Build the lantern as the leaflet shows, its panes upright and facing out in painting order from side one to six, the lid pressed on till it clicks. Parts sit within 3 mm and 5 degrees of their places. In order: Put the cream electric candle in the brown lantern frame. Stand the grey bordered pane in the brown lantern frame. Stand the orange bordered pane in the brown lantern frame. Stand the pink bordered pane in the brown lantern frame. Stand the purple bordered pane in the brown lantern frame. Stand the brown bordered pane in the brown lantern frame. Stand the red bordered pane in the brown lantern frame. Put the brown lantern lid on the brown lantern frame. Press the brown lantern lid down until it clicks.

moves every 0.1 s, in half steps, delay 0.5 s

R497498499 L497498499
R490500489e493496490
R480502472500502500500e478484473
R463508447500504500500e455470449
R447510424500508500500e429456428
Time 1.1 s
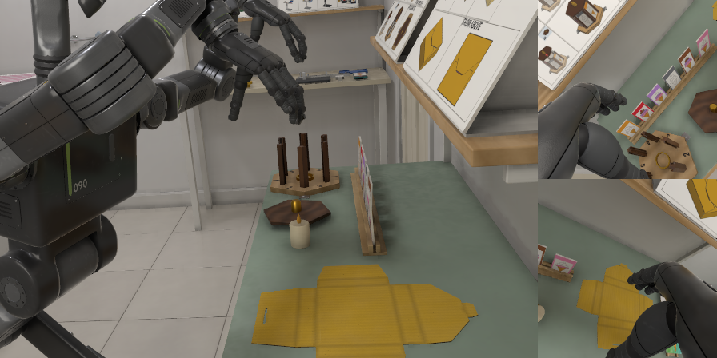C518 R494551487500600500592500460096t515488623i521606624m504606625r487607622l472604602e447524424 L500540586500600500408500540096t515512623i521394624m504394625r487393622l472396602e459555635

R438516410500508500500e409452420
R436514407500508500500e404460422
R439514407500508500500
R441514411500508500500
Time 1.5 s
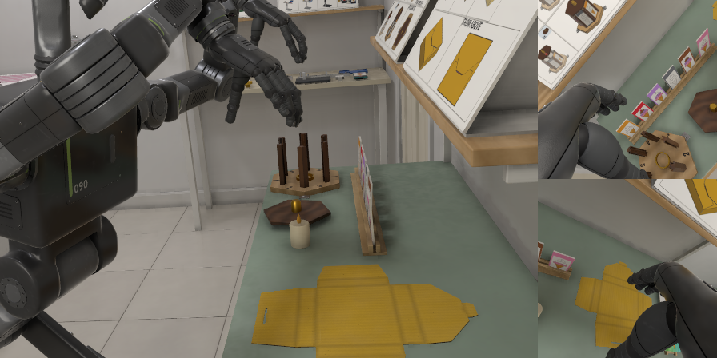C518 R491552483500600500591500459096t515488623i521606624m504606625r487607622l472604602e443522419 L500540586500600500408500540096t515512623i521394624m504394625r487393622l472396602e459555635

R442516410500508500500
R441516411501508502500
R438514410501508502500
R437512408498508501500
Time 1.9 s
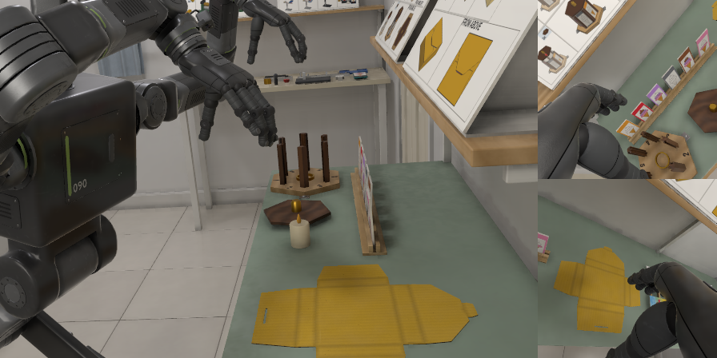C518 R479555466500600500589500454096t515488623i521606624m504606625r487607622l472604602e426515404 L500540586500600500408500540096t515512623i521394624m504394625r487393622l472396602e459556635

R439512407498508501500e400536447
R441512407498510501500
R440514409501510502500
R440516409500508500500
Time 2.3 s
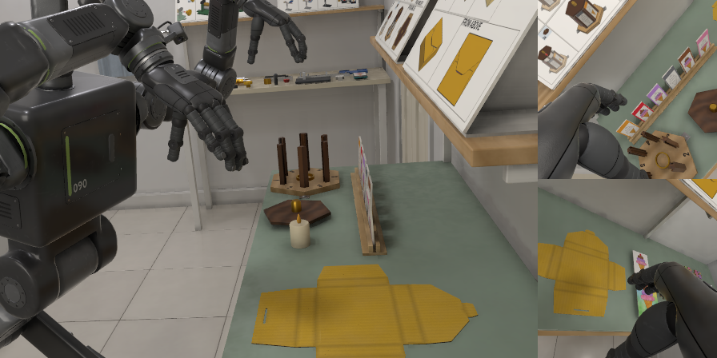C518 R468558449500600501586500450096t515488623i521606624m504606625r487607622l472604602e412522391 L500540586500600500408500540096t515512623i521394624m504394625r487393622l472396602e459556635

R440516409500508500500
R437516408500508500500
R439514412498508501500
R442514415498508501500
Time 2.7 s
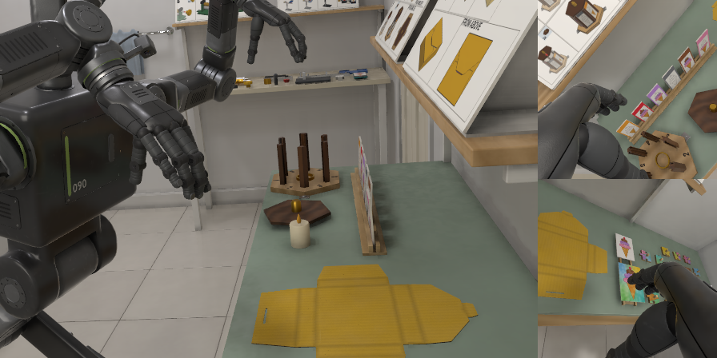C518 R457561432500600500583500444096t515488623i521606624m504606625r487607622l472604602e392530382 L500540586500600500408500540096t515512623i521394624m504394625r487393622l472396602e459556635

R454510429498506501500
R464508444500506500500
R477504467
hold
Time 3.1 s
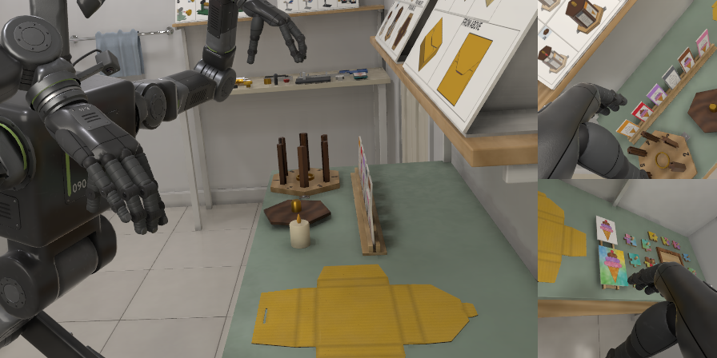C518 R445564415500600500580500440096t515488623i521606624m504606625r487607622l472604602e370542378 L500540586500600500408500540096t515512623i521394624m504394625r487393622l472396602e459556635

hold
hold
hold
hold
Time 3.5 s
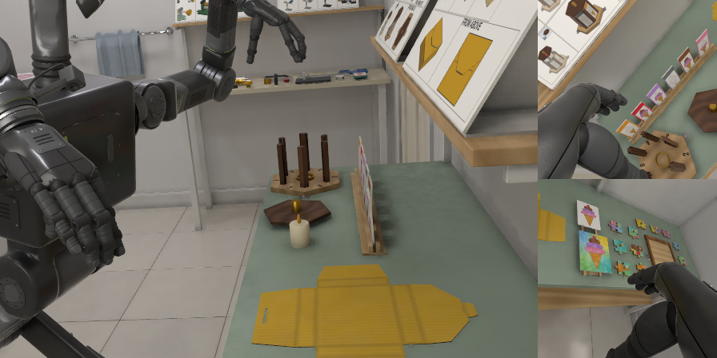C518 R438566404500600500578500437096t515488623i521606624m504606625r487607622l472604602e357549380 L499540586500600500408500540096t515512623i521394624m504394625r487393622l472396602e459556635

B500500505
B500500519
B500500537
B500500553
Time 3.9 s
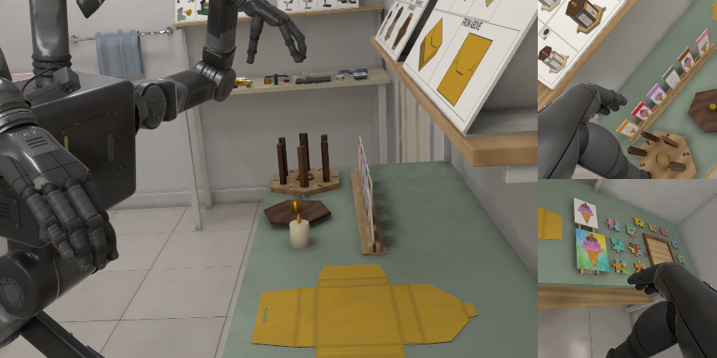C518 R438566404500600500578500437096t515488623i521606624m504606625r487607622l472604602e357549380 L499540586500600500408500540096t515512623i521394624m504394625r487393622l472396602e459556635

L500498500 B500500563
B500500568
B500500568
B500500561
B500500547
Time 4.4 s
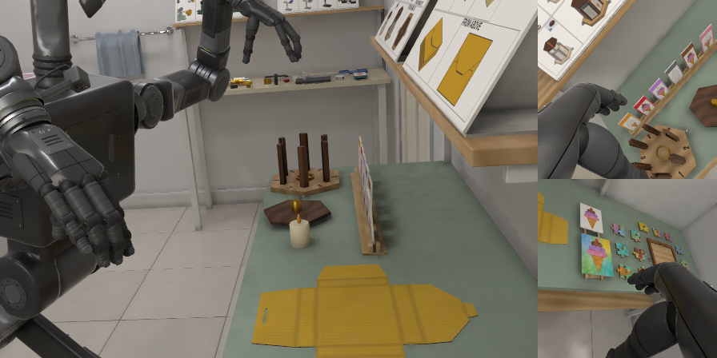C518 R445566408500600500582500443096t515488623i521606624m504606625r487607622l472604602e369549378 L494540594500600500406500534096t515512623i521394624m504394625r487393622l472396602e448556641

B500500530
hold
hold
hold
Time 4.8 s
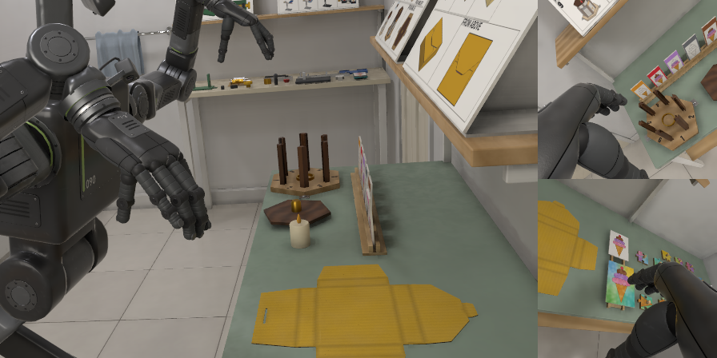C518 R465566421500600500591500460096t515488623i521606624m504606625r487607622l472604602e395549377 L478540612500600500401500515096t515512623i521394624m504394625r487393622l472396602e423556650

hold
hold
R500498500 L500496500
R499488498e500492500 L497488499e498490501
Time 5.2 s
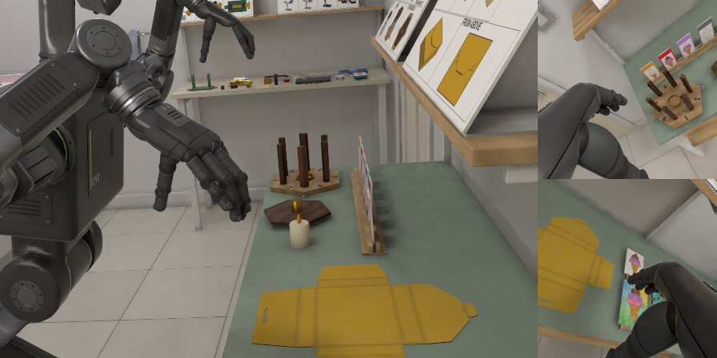C518 R471566426500600500594500466096t515488623i521606624m504606625r487607622l472604602e403549377 L470540619500600500400500508096t515512623i521394624m504394625r487393622l472396602e416556652

R497474499e498480501 L497474499e493476499
R497458499499500498500e502470499 L496460500499500498500e489460501
R498450501e505466502 L497450499e487450500
R498454501e505468502 L497454499e487452500
R500462500e501468502 L499460498e487456500
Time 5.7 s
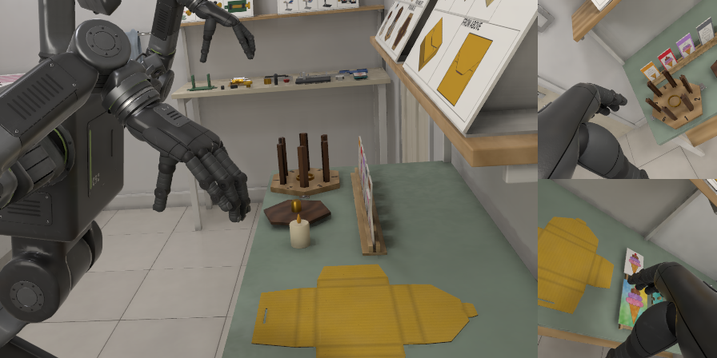C518 R471566426500600500594500466096t515488623i521606624m504606625r487607622l472604602e403549377 L470540619500600500400500508096t515512623i521394624m504394625r487393622l472396602e416555652

R502466499e496468502 L502464499e487460500
R502466499e495466503 L502466499e487460500
R502464499e495464503 L502464499e487460500
R500462500e496466502 L500462500e489458501
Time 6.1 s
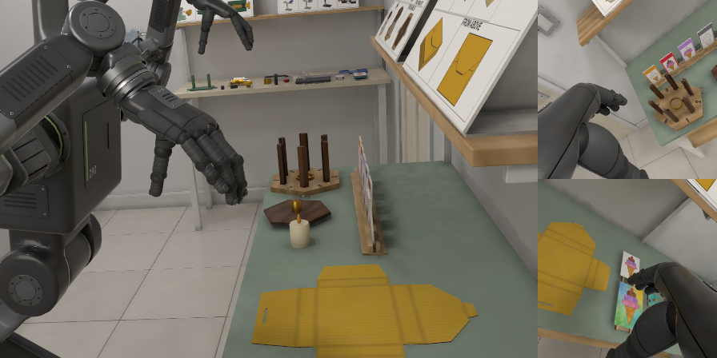C518 R471558426501600500594499466096t515488623i521606624m504606625r487607622l472604602e403543378 L470532619501600499400501508096t515512623i521394624m504394625r487393622l472396602e414547652

R502464499e498468501 L502462499e489460501
R502466499e496468502 L502466499e489462501
R502466499e498466501 L504466498e489460501
R502462499e498464501 L502462499e489456501
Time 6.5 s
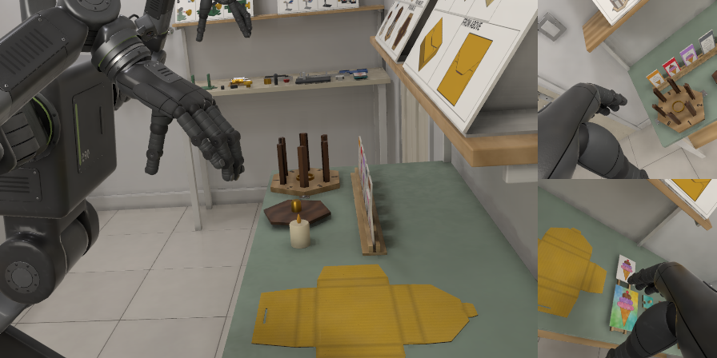C518 R471551426501600500594499466096t515488623i521606624m504606625r487607622l472604602e403536378 L470525619500600499400500508096t515512623i521394624m504394625r487393622l472396602e412539652

R502462499e499464503 L502460499e489454501
R502460499e499462503 L502458499e489452501
R502456499e501460502 L504456498e491448500
R504454498e501458502 L504454498e491448500
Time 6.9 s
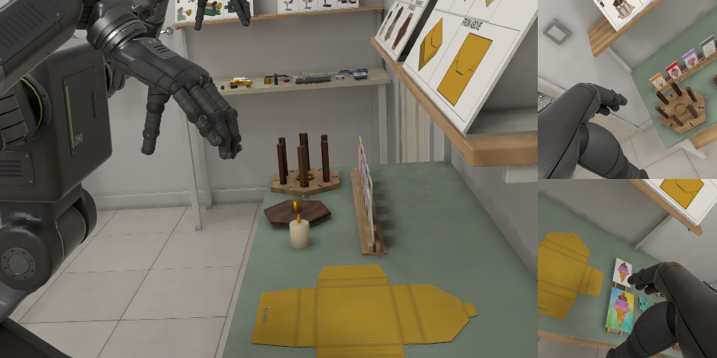C518 R471545426501600500594499466096t515488623i521606624m504606625r487607622l472604602e403530378 L470519619501600499400501508096t515512623i521394624m504394625r487393622l472396602e410531652

R504454498e502458504 L504454498e493446499
R504456498501500502500e504460503 L504454500e494448501
R504460498e502464504 L504460500e494452501
R504472498e498468501 L504470500501500502500e494462501
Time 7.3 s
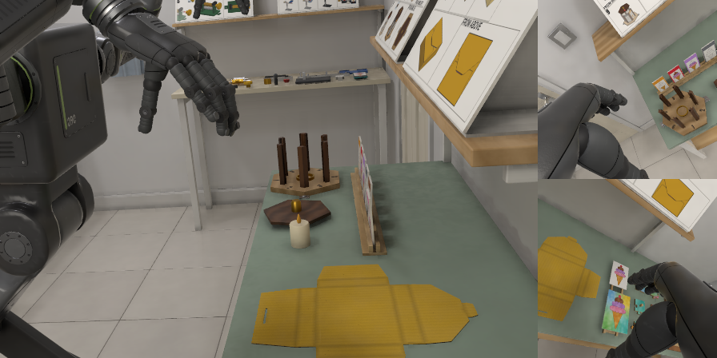C518 R470537426501600500594499466096t515488623i521606624m504606625r487607622l472604602e403523379 L470511619500600499400500508096t515512623i521394624m504394625r487393622l472396602e408522652

R502486499e499484503 L504484498e496478500
Le497492499
hold
hold
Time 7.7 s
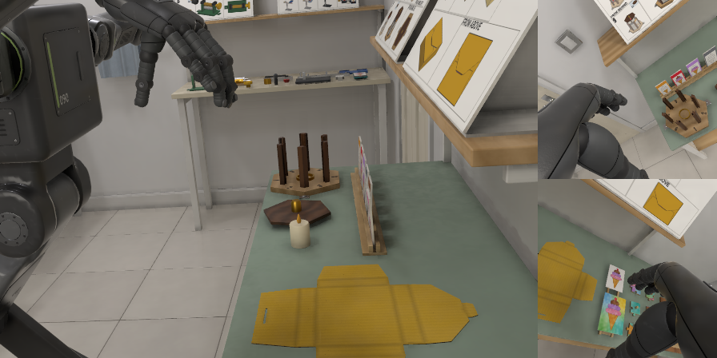C518 R471529426501600500594499466096t515488623i521606624m504606625r487607622l472604602e403515379 L470503619500600499400501508096t515512623i521394624m504394625r487393622l472396602e406512652

hold
R502498499
Li501500500m501500500r500516501l500505502
Li502500500r500543492l502529507
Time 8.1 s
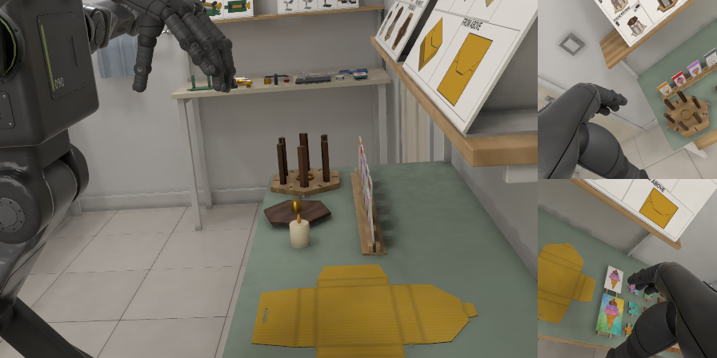C518 R471526426500600500594500466096t515488623i521606624m504606625r487607622l472604602e403513379 L470500619500600500400500508096t515512623i521394624m504394625r487393622l472396602e406510652

Lm502500500r502562465l506558491
Li502500500r503548448l507559463
Ll505533455
Ll501507466
Ll500500489
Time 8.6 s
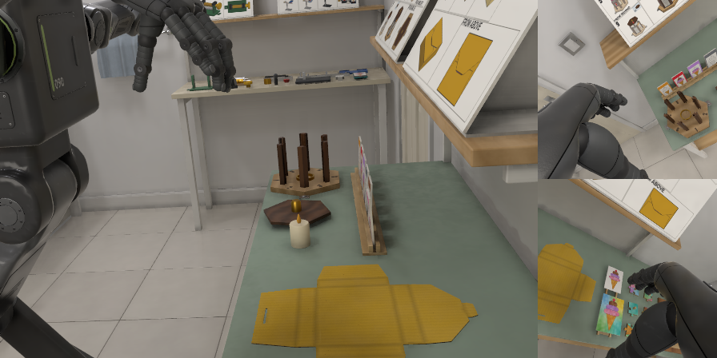C518 R471526426500600500594500466096t515488623i521606624m504606625r487607622l472604602e403513379 L470500619500600500400500508096t515512623i522395624m505394625r487412622l472405606e406510652

Lr500500495l500500495
L502500499
L503504501498498501500
L506508504498496501500
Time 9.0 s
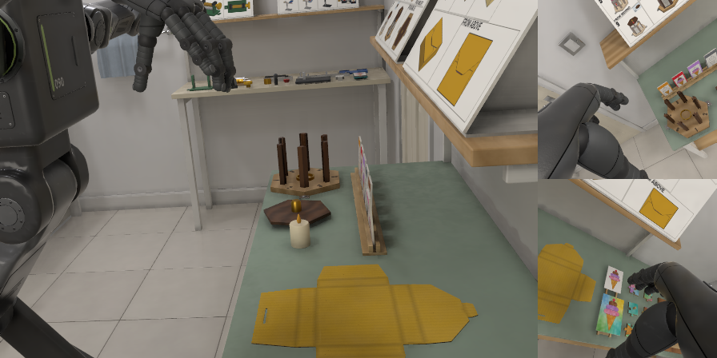C518 R471526426500600500594500466096t515488623i521606624m504606625r487607622l472604602e403513379 L470500619500600500400500508096t515512623i524395624m506394625r490460571l479461565e406509652

L508512507496494502500
L512518510495492503500
L513526514491488504500
L516532514489486505500
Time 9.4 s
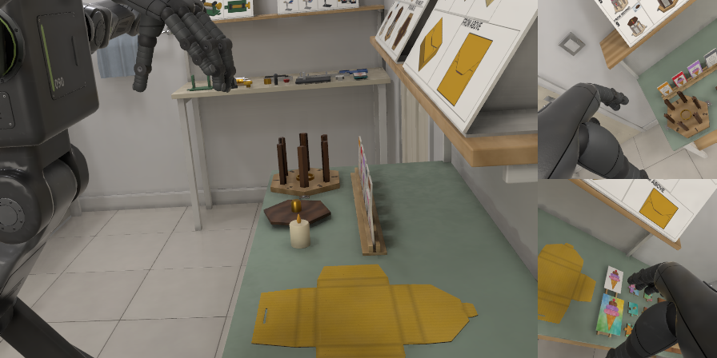C518 R471526426500600500594500466096t515488623i521606624m504606625r487607622l472604602e403513379 L470500619500600499400500508096t515512623i524395624m506394625r490460566l478461560e406510652

L517538516489486505500
L520544517487484506500
L523552515486482507500
L527558514486482507500e503542496
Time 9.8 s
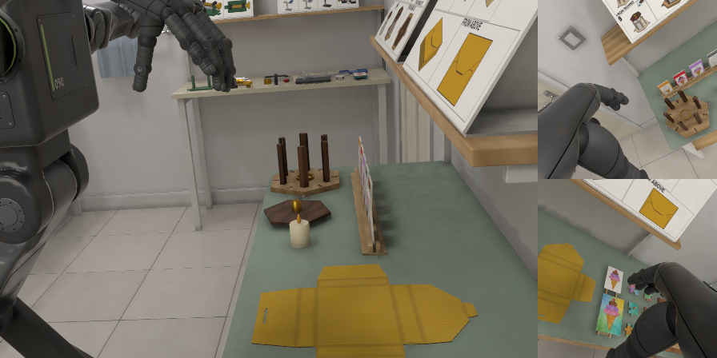C518 R471526426501600500594500466096t515488623i521606624m504606625r487607622l472604602e403513379 L472504620498600496400498503096t515512623i524395624m506394625r490460566l478461560e405512653

L529566510484482508500e513554494
L533570504484482508500e518558491
L535578498483480511500e515554490
L538584490484482512500e514556488
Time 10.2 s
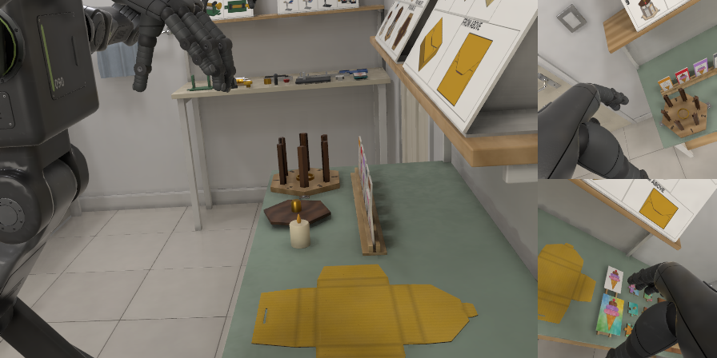C518 R471526426501600500594500466096t515488623i521606624m504606625r487607622l472604602e403513379 L475512623495599487400494493096t515512623i524395624m506394625r490460566l478461560e404517653

L540590482484484512500e520556486
L542590473484486512500e527554482
L545594460484486512500e530558479
L548594448486488512500e534558474
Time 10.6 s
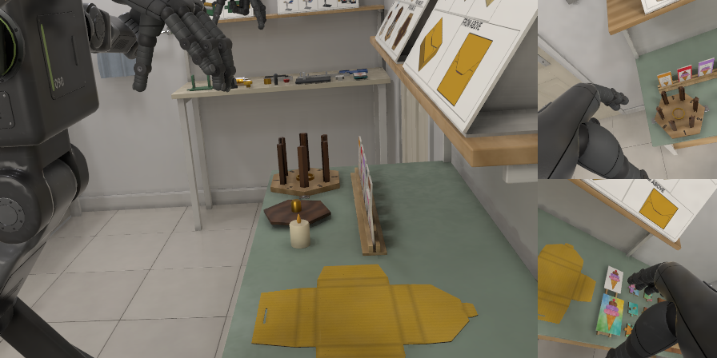C518 R471526426501600500594499466096t515488623i521606624m504606625r487607622l472604602e403513379 L481525624491597476403487482096t515512623i524395624m506394625r490460566l478461560e406527651

L548594434487490511500e541554471
L548592421490494512500e546554466
L548588407490496512500
L545582397494500510500
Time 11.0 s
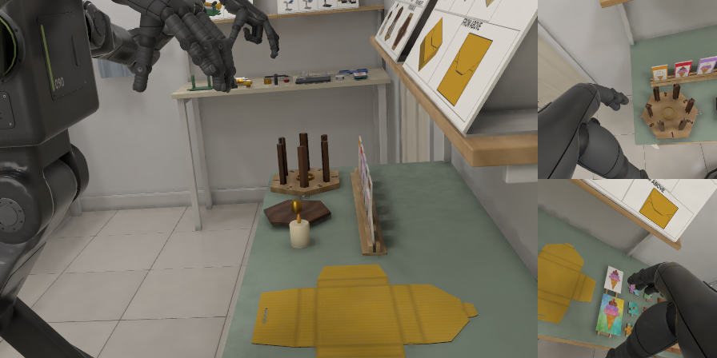C518 R471526426500600500594500466096t515488623i521606624m504606625r487607622l472604602e403513379 L488542619486592464406476474096t515512623i524395624m506394625r490460566l478461560e411537648

L543578388495502509500e559540457
L539572380498504505500e561532457
L536564373500506504500e564524453
L529556368504508503500e567520449
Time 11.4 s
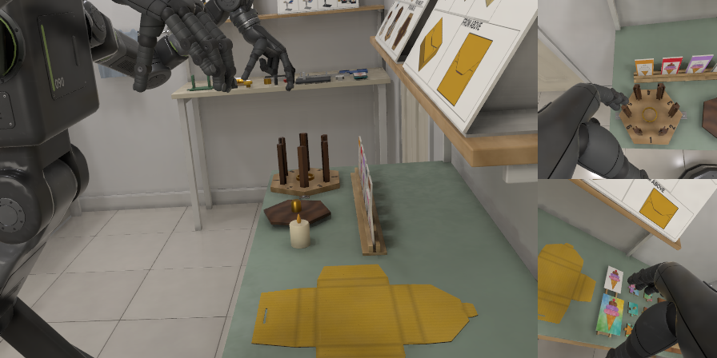C518 R471526426501600500594499466096t515488623i521606624m504606625r487607622l472604602e403513379 L497560605480588457410466472096t515512623i524395624m506394625r490460566l478461560e419547642

L525548365504510500500e567514447
L517544367507512496500e567508445
L512538369509514496500e567500445
L504532373512516492500e564494444
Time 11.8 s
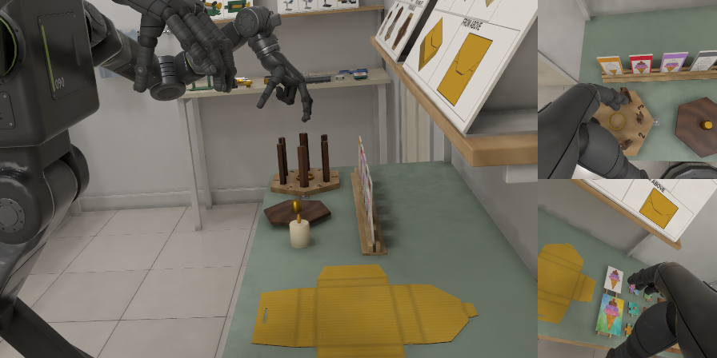C518 R471526426500600500594500466096t515488623i521606624m504606625r487607622l472604602e403513379 L504574583475586456411461475096t515512623i524395624m506394625r490460566l478461560e431554634

L501528379513516489500e564488444
L497524385512516488500e559484444
L494522396514516487500e556480446
L491518404514516487500e552476448
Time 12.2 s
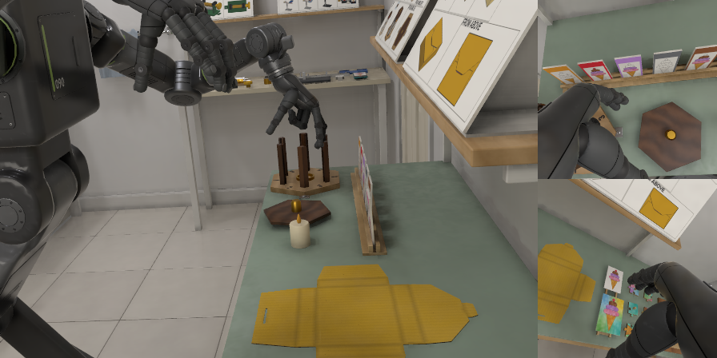C518 R471526426500600500594500466096t515488623i521606624m504606625r487607622l472604602e403513379 L508583558472588462409463480096t515512623i524395624m506394625r490460566l478461560e444555623

L490518416514516484500e549472449
L488516426514516484500e543472452
L488514435514516482500e539470456
L490512443512514483500e535470458
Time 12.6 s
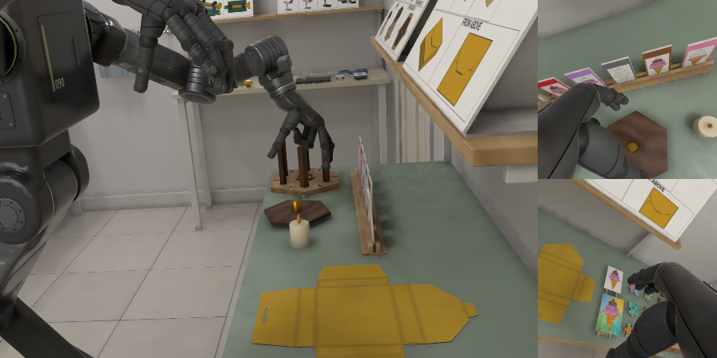C518 R471526426500600500594500466096t515488623i521606624m504606625r487607622l472604602e403513379 L508588536475593473405470487096t515512623i524395624m506394625r490460566l478461560e455553612

L490512453512514483500e532470460
L492512461513514485500e527472464
L494510470511512486500e523472469
L495508476509510487500e520476472
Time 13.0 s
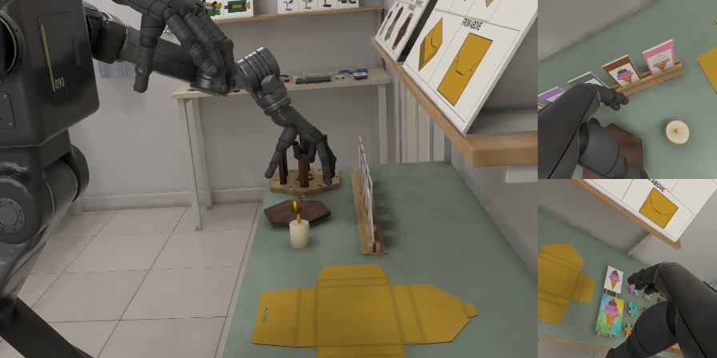C518 R471526426500600500594500466096t515488623i521606624m504606625r487607622l472604602e403513379 L506592521482597484402481495096t515512623i524395624m506394625r490460566l478461560e464547603

L496506482508508489500e515478477
L495506485506508490500e514482478
L497502488505506491500e511484481
L498502492504506494500e507488488
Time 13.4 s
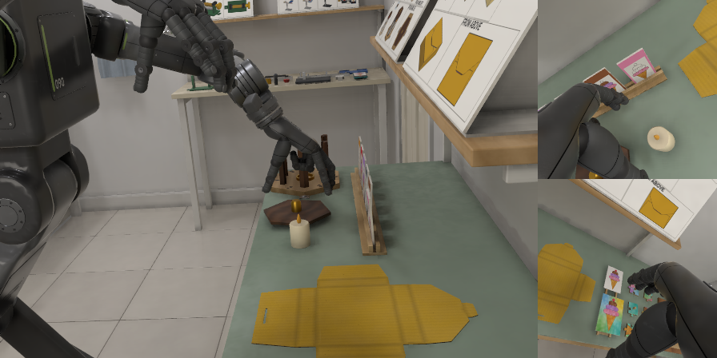C518 R471526426500600500594500466096t515488623i521606624m504606625r487607622l472604602e403513379 L505595513491599493400491503096t515512623i524395624m506394625r490460566l478461560e469542596

L498500496503504496500e505492491
hold
hold
hold
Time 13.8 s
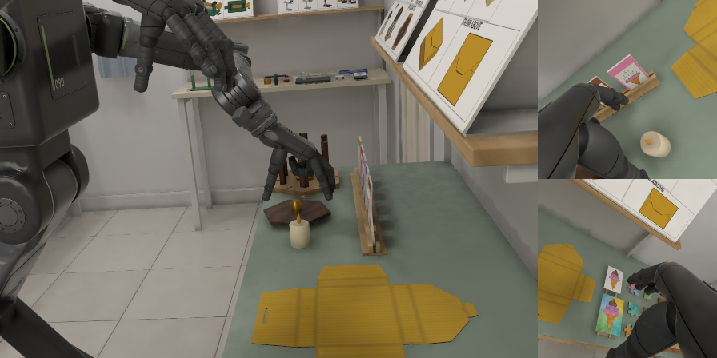C518 R471526426500600500594500466096t515488623i521606624m504606625r487607622l472604602e403513379 L505596510498600498400498508096t515512623i524395624m506394625r490460566l478461560e472538592

hold
hold
L499498503
L498496505
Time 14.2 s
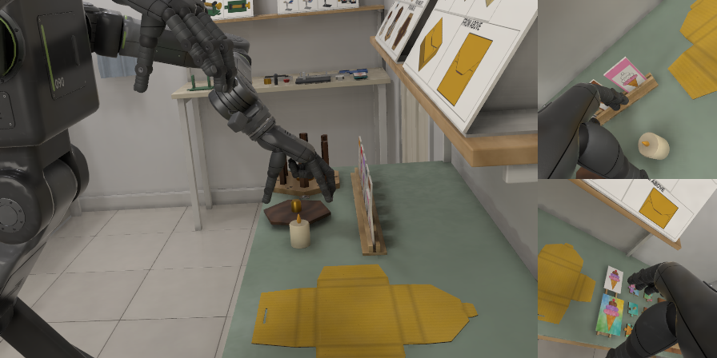C518 R471526426500600500594500466096t515488623i521606624m504606625r487607622l472604602e403513379 L505596510500600500400500510096t515512623i524395624m506394625r490460566l478461560e472537591

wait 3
L500504500t500497501i500506501m500503500
L500510500t500492501i500511501m500508500
L498520501t500488501i500514501m500512500
L497526504t500488500i500512500m500512500
L497530504t500489500i500511500m500512500
L498532501t500488500i500511500m500512500
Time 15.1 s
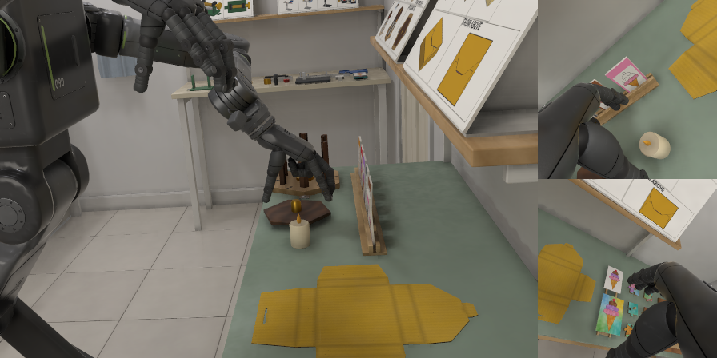C518 R471526426500600500594500466096t515488623i521606624m504606625r487607622l472604602e403513379 L504596510500600500400500510096t515512623i524395624m506394625r490460566l478461560e472537591

L498532501t500493500i500504500m500512500
L499532503t500495500i500505500m500505500
L499528503t500496500i500502500m500504500
L501526502t500496500e499508494
